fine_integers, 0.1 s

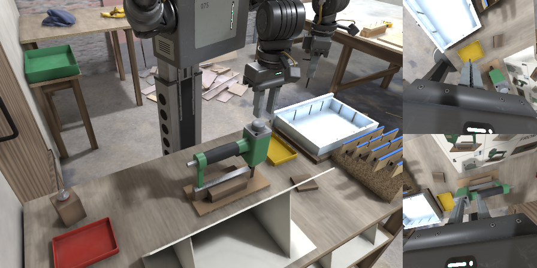R 558 -248 327, 0 0 -100, -25 -97 0, 28. L 509 46 315, 0 0 -100, 56 -83 0, 3. Base. Camera 874 -731 687, -59 52 -61, 66 75 1
55764,-24834,32721,-31150,4015,33,2814,50890,4627,31535,30018,9186,-61,348,0,0,0

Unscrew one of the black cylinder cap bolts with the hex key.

55646,-24883,32790,-31129,4154,36,2814,50848,4590,31556,30015,9187,-46,0,0,0,-1179
